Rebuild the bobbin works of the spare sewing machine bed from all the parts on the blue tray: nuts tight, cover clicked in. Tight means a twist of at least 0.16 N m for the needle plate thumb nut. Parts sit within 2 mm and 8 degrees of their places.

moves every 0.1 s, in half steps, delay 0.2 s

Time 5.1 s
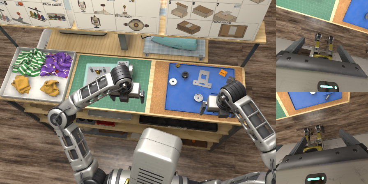C566 R562728320501600500599499489110e594690258 L473730339500600500599500489110e413707315

hold
R500496500 L500496500
R500482500e500482500 L500482500e500482500
R500466500e500464500 L500466500e500464500
R500454500e500456500 L500454498e500456500
R500448500e496456501 L500448500e504454499
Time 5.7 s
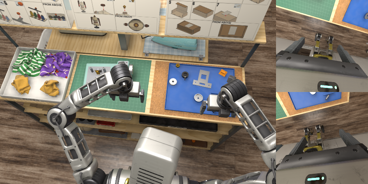C566 R562723320501600500599499489110e594687258 L473724339500600500599500489110e413703315

R500452500e498458501 L500452500e502456499
R500458500e500460500 L500460500e500460500
R500462500e500460500 L500462500e500462502
R500462500e500460500 L500460500e500460500
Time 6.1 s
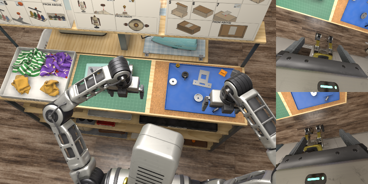C566 R562712320501600500599499489110e593677258 L473714338500600500599500489110e413693315

R500464500e500460500 L500462500e498460500
R500472500e504462499 L500472500e496464501
Re504478499
R500498500
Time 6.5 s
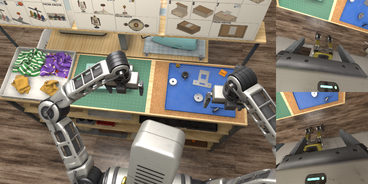C566 R562706320501600500599499489110e594669258 L473707338500600500599500489110e413685315

hold
hold
hold
L500498500
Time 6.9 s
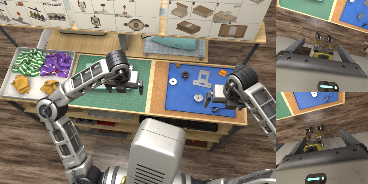C566 R562706320500600500599499489110e594668258 L473707338500600500599500489110e413684315

B500500505
B500500513
B500500522
R498500501 B500500531
L498500500 B500500539
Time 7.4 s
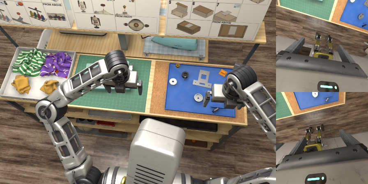C566 R559706323500600500600499492110e593668262 L469707338500600500600500493110e410684312

B500500547
B500500555
B500500561
R498500500 L498500500 B500500566
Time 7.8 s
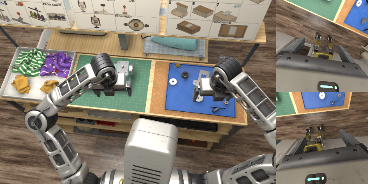C566 R547706332501600500600499506110e589668276 L456707334500600500600500507110e400684300

B500500571
B500500576
B500500579
B500500580
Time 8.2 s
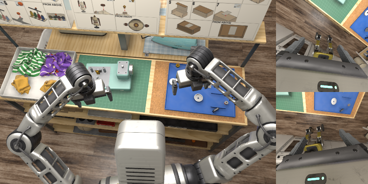C566 R525706341501600500596499528110e579668296 L436707324500600500596500528110e389685279

B500500581
B500500581
B500500580
B500500577
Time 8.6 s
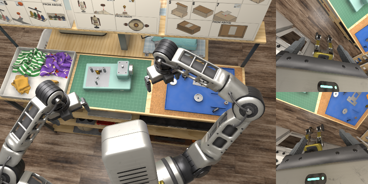C566 R503706346501600500588499548110e562668316 L419707310500600500588500548110e383685253

B500500574
B500500570
B500500564
B500500558
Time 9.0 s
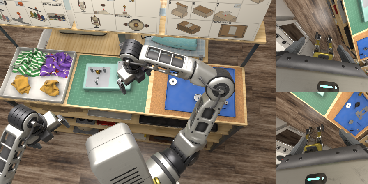C566 R478706346501600500575499567110e543668330 L405707291500600500574500567110e382685228

B500500552
B500500544
B500500536
L501500502 B500500527
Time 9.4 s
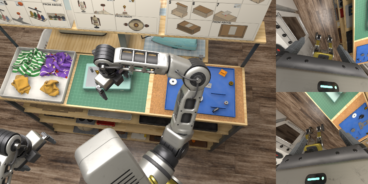C566 R459706342501600500562499578110e528668337 L397707276500600500562500579110e385685211

R501500502 B500500518
B500500509
B505500498
R502500500 B516500482
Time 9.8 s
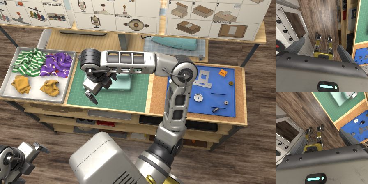C566 R452706339501600500556499583110e522668339 L395707269500600500556500583110e387684205

B530499464
L496502507 B542498449
R499502506 B551497439
B555497435
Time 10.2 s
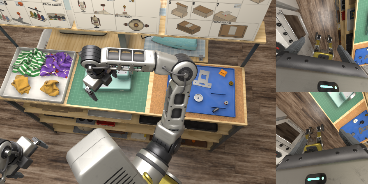C566 R453705347500600501562499578110e522668342 L390707281500600500562500579110e375684222

L500500502 B553497438
B546497445
B535498457
B521499474
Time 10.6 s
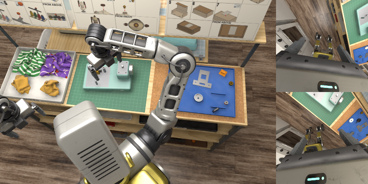C566 R456706370501600500577499564110e524668349 L381707318500600500577500564110e357684259

hold
R499498494 L500498492
R499498496
hold
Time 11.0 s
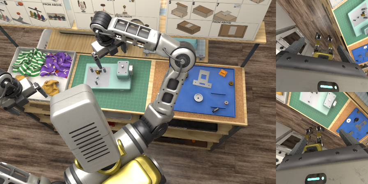C566 R458706375501600500580500560110e524668351 L381707327500600500580500560110e353684268

hold
hold
hold
R516520504500518500500
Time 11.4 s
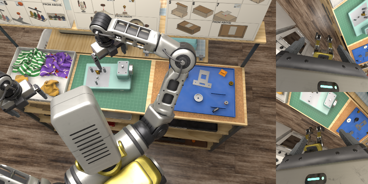C566 R458706374500600500580500560110e524668351 L381707326500600500580500560110e353684267

R535542510500540500500
R552560516500556500500
R561572519500568500500
R563578519500572500500
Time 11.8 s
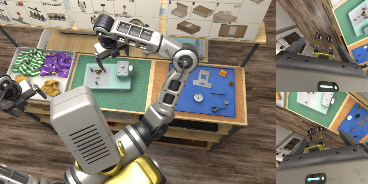C566 R463712375501600500590499543110e531671350 L381707326500600500580500560110e353684267

R565578520500574500500
R565576520500574500500
R563576519500574500500
R563578519500574500500e548542487
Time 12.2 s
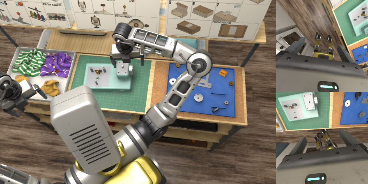C566 R477729380500600500599500490110e544680349 L381707326500600500580500560110e353684267

R565578520500574500500e543538482
R565578520500574500500e538532480
R565578520500572498500e530522476
R565578520500572498500e521508474
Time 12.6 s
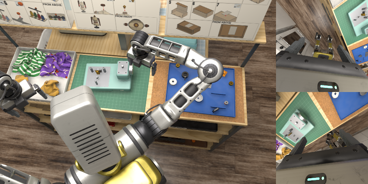C566 R491746384499600500579500438110e554689346 L381707326500600500580500560110e353684267

R565578520500574498500e512498476
R565576520500574500500e507492481
R561574519500570500500
R552560515500558500500
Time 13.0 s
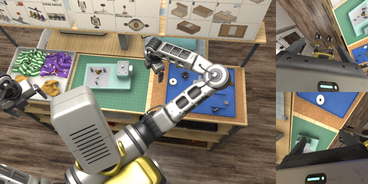C566 R507765389499600500528500404110e557690341 L381707326500600500580500560110e353685267

R538544511500542498500
R521522507500522498500
hold
hold
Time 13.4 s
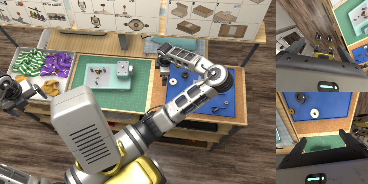C566 R515775391500600500496500400110e557689341 L381707326500600500580500560110e353684267

hold
hold
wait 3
R513518505500500500490
R526538510500500500473
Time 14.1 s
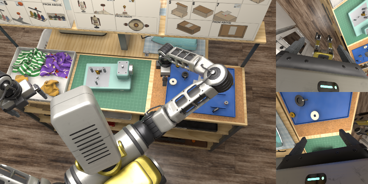C566 R516775391500600500495500400110e557689341 L381707326500600500580500560110e353684267

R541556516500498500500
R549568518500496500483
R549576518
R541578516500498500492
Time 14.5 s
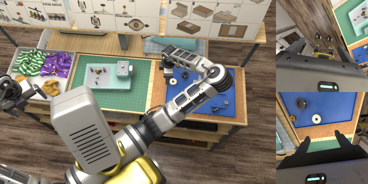C566 R524786394500600500497500400066e558693344 L381707326500600500580500560110e353684267

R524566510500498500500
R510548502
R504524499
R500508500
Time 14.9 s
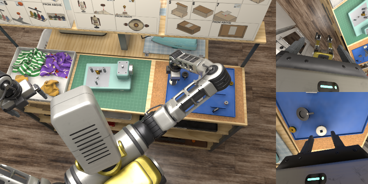C566 R529800397500600499498499400058e559701348 L381707326500600500580500560110e353684267

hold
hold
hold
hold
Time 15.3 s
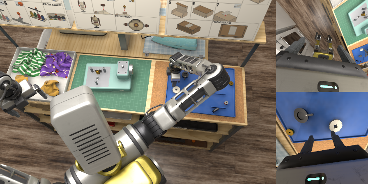C566 R530802396500600500498500400058e559701349 L381707326500600500580500560110e353684267

hold
R508498473500494500500
R516498448500488500500
R518498441500486500500
R515498446500488500500
R510500467
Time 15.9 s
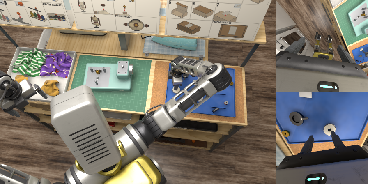C566 R532801388500600500505500400058e558695345 L381707326500600500580500560110e353684267

R503500488500498500500
hold
hold
hold
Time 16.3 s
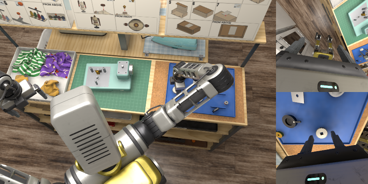C566 R533801384500600500508500400058e558692342 L381707326500600500580500560110e353684267

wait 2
R502516500500496500500
R502532500500494500500
R502534500
R500526498
R500514500
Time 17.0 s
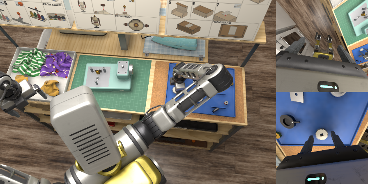C566 R534806384500600500511500401058e558696345 L381707326500600500580500560110e353684267

hold
hold
R500500500500498500460
R500500500500498500460
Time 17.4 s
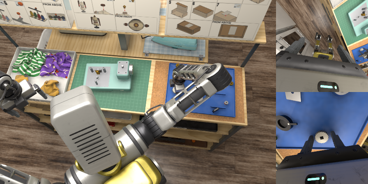C566 R534808384500600500511500401058e558697346 L381707326500600500580500560110e353684267

R500500500500500500460
R500500500500500500490
R500500500500500500490
R500500500500500500490
